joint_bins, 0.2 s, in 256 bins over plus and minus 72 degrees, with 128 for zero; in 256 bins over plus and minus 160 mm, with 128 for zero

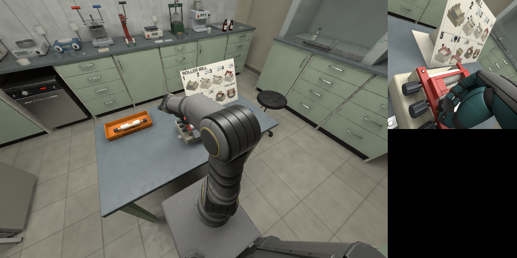R joints 37 4 39 117 -45 53 93, 448 -80 138, 0 2 -100, 43 -90 -2, 20, tips 12 24 104, 18 57 105, 3 56 105. Torso joints 514. Base. Head -29 50. Camera 6 121 642, 56 -32 -76, -49 -87 0

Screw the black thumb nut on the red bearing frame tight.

122 147 129 108 129 161 162 17 128 128 128 128 128 128 128 128 128 128 128 128 128 128 128
